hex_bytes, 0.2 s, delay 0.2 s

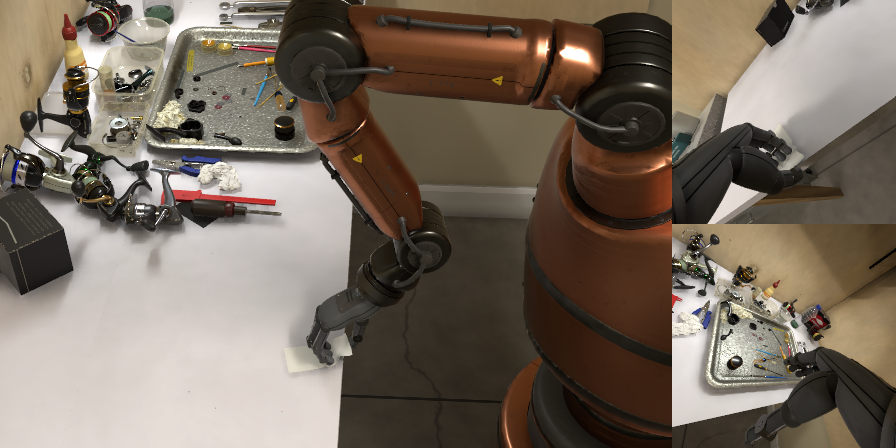R 14 815 1386, 0 100 0, -67 0 74, 81, tips 13 -10 103, 18 89 104, 3 90 105, -11 90 102. L 9 1024 928, 6 100 1, 98 -6 16, 22, tips 14 -28 104, 17 -62 105, 4 -62 105, -11 -62 102. Camera 1038, 0 66 75, 100 0 0

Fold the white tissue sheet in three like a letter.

8008008008008008000008008008008008008008008008008008008008057CF7E863C8027FFC528027E47FA800800800800800800800815801
